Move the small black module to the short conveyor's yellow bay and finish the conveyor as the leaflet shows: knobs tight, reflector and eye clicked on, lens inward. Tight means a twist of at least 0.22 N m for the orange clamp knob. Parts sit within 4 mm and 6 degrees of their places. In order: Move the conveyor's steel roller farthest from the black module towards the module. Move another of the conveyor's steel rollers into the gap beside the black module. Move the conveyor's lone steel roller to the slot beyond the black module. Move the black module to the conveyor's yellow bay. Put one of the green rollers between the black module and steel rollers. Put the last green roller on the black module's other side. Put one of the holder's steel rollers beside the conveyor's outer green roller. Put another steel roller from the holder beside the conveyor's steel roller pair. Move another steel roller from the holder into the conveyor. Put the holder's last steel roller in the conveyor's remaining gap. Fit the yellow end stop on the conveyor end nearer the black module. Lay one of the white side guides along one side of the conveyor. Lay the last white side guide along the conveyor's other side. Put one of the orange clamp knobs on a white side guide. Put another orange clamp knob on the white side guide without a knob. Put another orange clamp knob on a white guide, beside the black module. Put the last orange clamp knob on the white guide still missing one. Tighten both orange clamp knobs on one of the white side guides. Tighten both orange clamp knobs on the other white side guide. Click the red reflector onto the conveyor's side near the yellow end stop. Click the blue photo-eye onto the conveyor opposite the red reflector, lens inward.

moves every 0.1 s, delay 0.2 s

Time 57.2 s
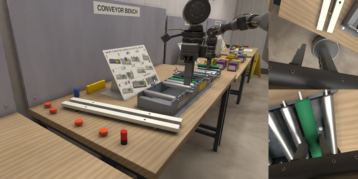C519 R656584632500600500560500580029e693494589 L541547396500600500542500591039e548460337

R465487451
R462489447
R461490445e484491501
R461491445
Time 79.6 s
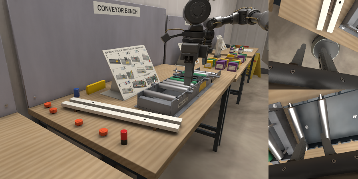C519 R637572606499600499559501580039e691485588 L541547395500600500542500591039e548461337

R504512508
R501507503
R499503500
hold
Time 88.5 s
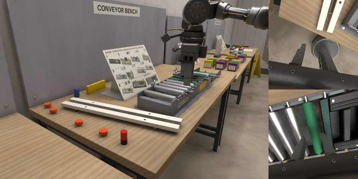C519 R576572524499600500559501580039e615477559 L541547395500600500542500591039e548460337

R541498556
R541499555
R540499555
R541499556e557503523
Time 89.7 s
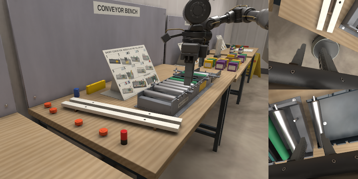C519 R625574590499600499559501580039e680482588 L541547395500600500542500591039e548460337

R501507502
hold
hold
R500500500
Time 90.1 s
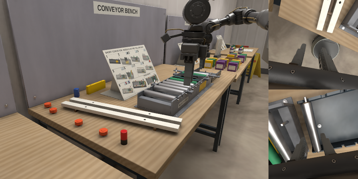C519 R627578593500600500559500580039e683485589 L541547395500600500542500591039e548460337

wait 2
R500507500
R500516500500501499500
R500526500e492515501
R499533500e495521502
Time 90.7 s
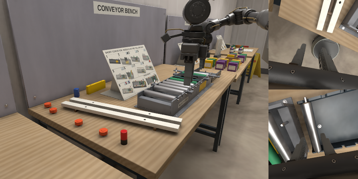C519 R627579593499600500559500580039e683485589 L541547395500600500542500591039e548460337

R500531500
R500523500
R501513500
R501507499
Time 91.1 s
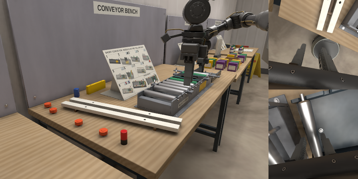C519 R627591593501600500560500580039e680492589 L541547396500600500542500591039e548460337

hold
hold
hold
R500500500500500500461
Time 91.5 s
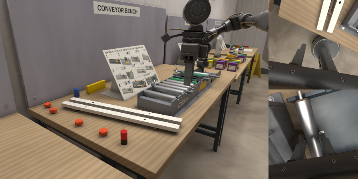C519 R627595593500600500560500580039e679494589 L541547395500600500542500591039e548460337

hold
hold
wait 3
R500491500
R500481500
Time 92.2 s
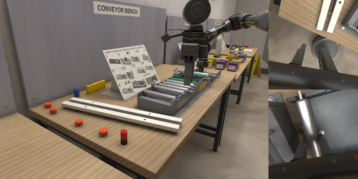C519 R627595593500600500560500580029e679494589 L541547395500600500542500591039e548460337

R499464498
R498450495
R489445484
R480452471e484477497
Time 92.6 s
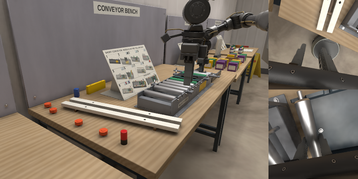C519 R627588593500600500560500580029e681491589 L541547396500600500542500591039e548460337

R470467458e468473495
R463481450e456474492
R460494446
R460500444
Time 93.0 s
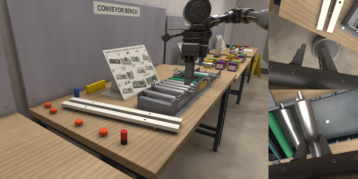C519 R620569582500600500560500580029e677482588 L541546396500600500542500591039e548460337

R460502444
R460502445e443496479
R461503444e442496474
R460503443e443498470
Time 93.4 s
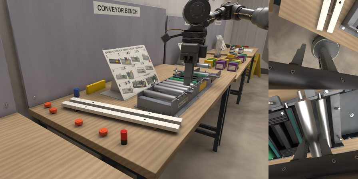C519 R603568560501600500560499580029e654477583 L541547395500600500542500591039e548460337

R460503445e446501467
R461502446e448502463
R461502445e450502459
R461502445e453503455
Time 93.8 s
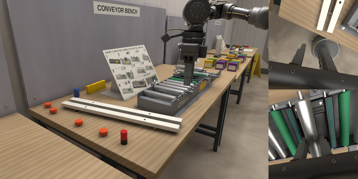C519 R586569538501600500560499580029e630477572 L541547395500600500542500591039e548460337

R461503445e456505452
R460502444e460505450
R461502444e463506446
R461503445e467506443
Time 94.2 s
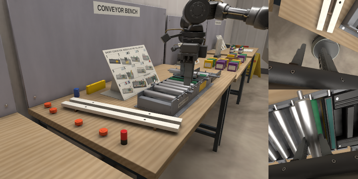C519 R570571516501600500560499580029e610478554 L541547395500600500542500591039e548460337

R461502445
R461502446
R462503448
R466505454
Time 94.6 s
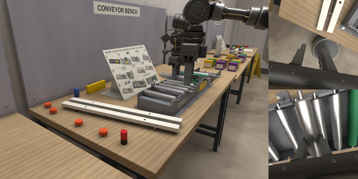C519 R553572493501600500560499580029e596480530 L541547395500600500542500591039e548460337

R475506465
R483507477
R491506491
R496504497
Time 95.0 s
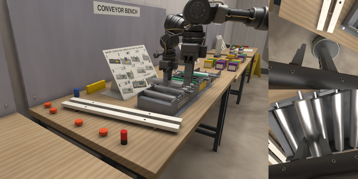C519 R539574474501600500560499580029e588485505 L541547395500600500542500591039e548460337

hold
hold
hold
R501508500
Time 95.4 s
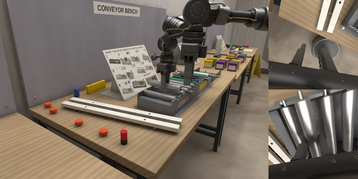C519 R537576471501600500560500580029e588488499 L541547395500600500542500591039e548460337

R501517500500499500500
R501522500
R500521501
R500515501
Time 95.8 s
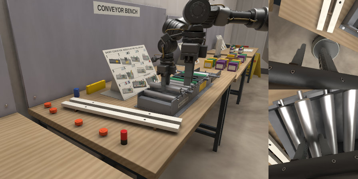C519 R537580471501600500560500580029e588490499 L541547395500600500542500591039e548460337

R500509500500500500510
R500503500
hold
hold
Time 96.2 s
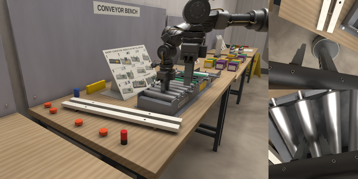C519 R537586471501600500560499580029e587495498 L541547395500600500542500591039e548460337

R500500500
hold
hold
R500491500
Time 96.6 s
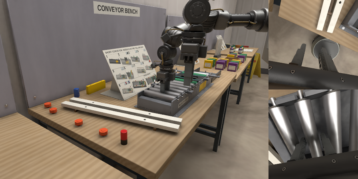C519 R537587471501600500560499580039e587495498 L541547395500600500542500591039e548460337

R500482500
R501474501
R504471504500498500500
R514472516500493500500
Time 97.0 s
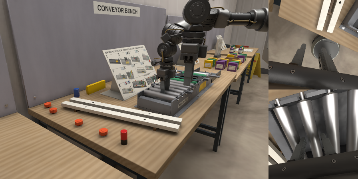C519 R537582471501600500560499580039e587492498 L541547395500600500542500591039e548460337

R524478527500488500500
R532483537500484500500e513474556
R534487538499483499500
R529491532499486499500
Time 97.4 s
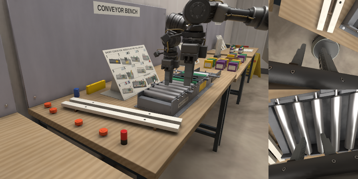C519 R543572478500600501550500587039e589483510 L541547395500600500542500591039e548460337

R521494521500491499500
R512497511500495499500
R505498506500497500500
hold
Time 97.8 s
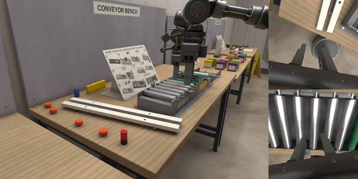C519 R554568490500600500534500594039e595476527 L541547396500600500542500591039e548460337

hold
hold
hold
hold
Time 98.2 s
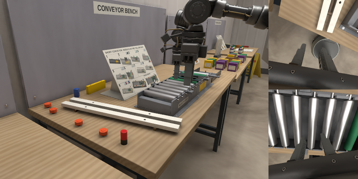C519 R555568491500600500533500595039e596476530 L541547395500600500542500591039e548460337

B503500503
B511500510
B524500521
R497502500500500499500 B536501532
L495503500 B546502542
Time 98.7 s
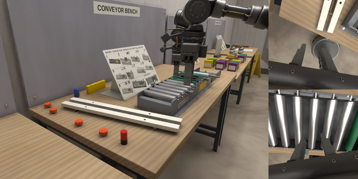C519 R553567490500600500532500595039e593476529 L541546395500600500541500591039e547460337

B555502549
L499501498 B561503552
B564503556
R500499499 B566504558
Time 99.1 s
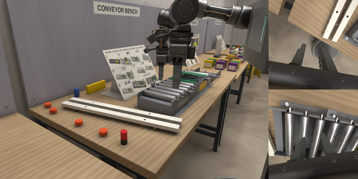C519 R529568483500600500520500598039e565476526 L527547387500600500530500595039e541460330

B565503556
B559503551
B552502546
B543502539
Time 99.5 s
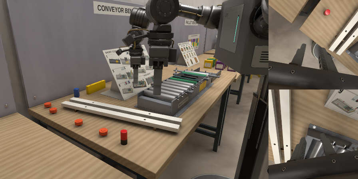C519 R500568470500600500505500600039e524476517 L513547375500600500516500599039e534460319

R504498501 B533501528
L503498501 B521501517
R502499503 L502498502
hold
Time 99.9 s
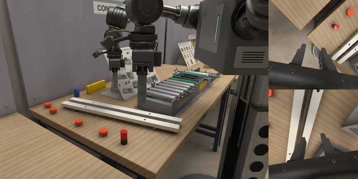C519 R474568454501600500492500600039e497476506 L500547361500600500502500600039e530460311

L503498502
hold
hold
hold
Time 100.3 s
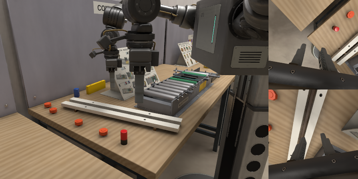C519 R473568454500600500491500600039e494476506 L500546361500600500501500600039e529460311

hold
hold
R500499502
R495501506500498500500
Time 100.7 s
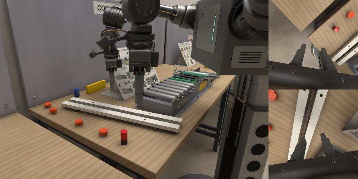C519 R472568453501600500491500600039e494476506 L499547361500600500501500600039e529460311

R487503512500494500500
R475506524500489500500
R466508535500485500500
R461510545500482500500
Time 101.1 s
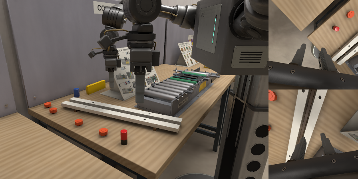C519 R470568456500600500487500599039e494476507 L499547361500600500501500600039e529460311

R460511549499480500500
R462511552499480501500
R466510554500479501500
R470510557500479501500e500512524
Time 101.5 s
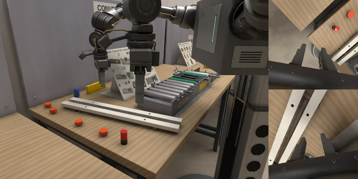C519 R456572472501600500464500593039e494478514 L499547361500600500501500600039e529460311

R475511559500479500500e500518525
R480512562500479500500e501520528
R484511562500479501500e503517528
R488511561500481501500e504515527
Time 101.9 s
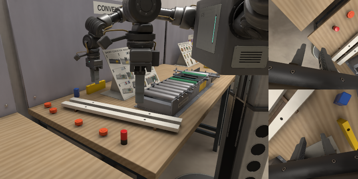C519 R443577495500600500439501579039e494482523 L499547361500600500501500600039e529460311

R493511556501483501500e504514524
R496510543501487501500e504512517
R498511528500491500500e501513511
R499510514500495500500e501512504
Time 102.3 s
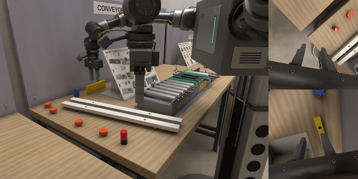C519 R438581520500600500420500559039e496489533 L499547361500600500501500600039e530460311

R499506506e501508501
Re501504500
hold
hold
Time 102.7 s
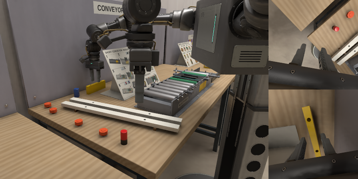C519 R438585528500600500415500552039e496493536 L499546361500600500501500600039e529460311

hold
R500500500
R500501501
R501503501
R502504502
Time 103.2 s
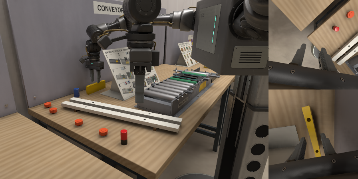C519 R438585528500600500415500552039e496494536 L499547361500600500501500600039e530460311

R501505502
R501505501
R500506500500500499500
R500506500
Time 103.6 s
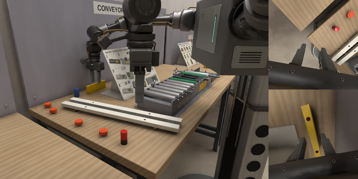C519 R438587529500600500415500552039e496495537 L499547361500600500501500600039e529460311

R500506500
R500506500
R500506500
R501506500
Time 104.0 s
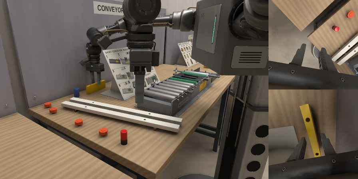C519 R438589529501600500415500552039e496497536 L499547361500600500501500600039e529460311

R501506500
R500506500
R500505500
R500505500
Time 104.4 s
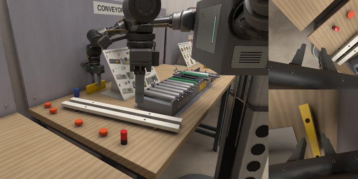C519 R439592529501600500415501552039e496499535 L499547361500600500501500600039e529460311

R500505500
R500504500
hold
hold
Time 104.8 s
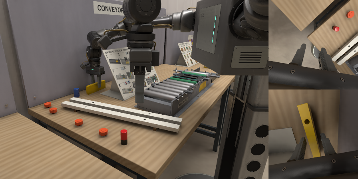C519 R438594529501600500415500552039e496500534 L499547361500600500501500600039e529460311

hold
R500499500500500500461
hold
hold
hold
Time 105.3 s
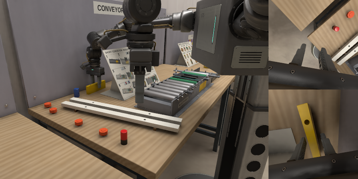C519 R438594529501600500415500552035e496501534 L499547361500600500501500600039e529460311

hold
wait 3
R500492500
R500481500
R500461500
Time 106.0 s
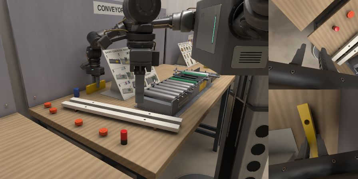C519 R438594529501600500415501552018e496500534 L499547361500600500501500600039e529460311

R502445500
R504434500
R506430500
R510429500500501500500
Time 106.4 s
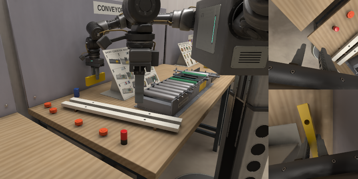C519 R439578529500600500415500552018e497491537 L499547361500600500501500600039e529460311

R514431500500502500500e515450510
R521432500500503500500e521444512
R528435501500503499500e526445513
R538441501500504499500e532448519
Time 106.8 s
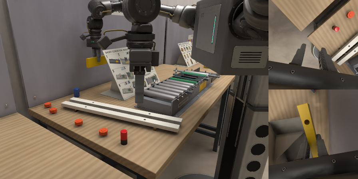C519 R443550529500600500416500554018e501471542 L499547361500600500501500600039e529460311

R547449501500505499500e538453525
R557463501500506499500e543463533
R564477502500507499500e543477540
R567494502499507499500e540491543
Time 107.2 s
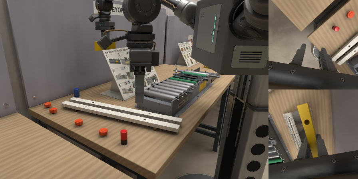C519 R459527529500600500419500559018e514450550 L499547361500600500501500600039e529460311

R566508502499507499500e536498540
R553524501500506499500e523509532
R539533500500505499500e510516523
R521532499e500517514
